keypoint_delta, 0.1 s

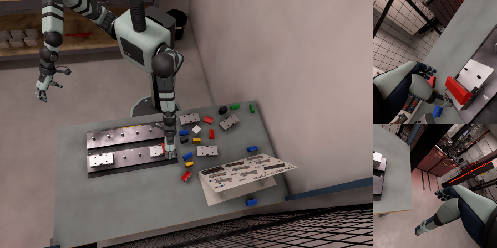R -573 950 573, 0 100 0, -56 0 -83, 81, tips 13 -10 103, 18 89 104, 3 90 105, -11 90 102. L -9 1118 355, 0 100 0, -7 0 100, 73, tips 13 4 105, 17 -82 106, 4 -81 106, -11 -80 103. Base. Camera 2129, 7 91 41, 100 -8 0

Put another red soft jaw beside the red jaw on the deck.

R502500498499500501499500501 L525502474514500496484499505t500498500i500500500m500500500r500499500 B500500500
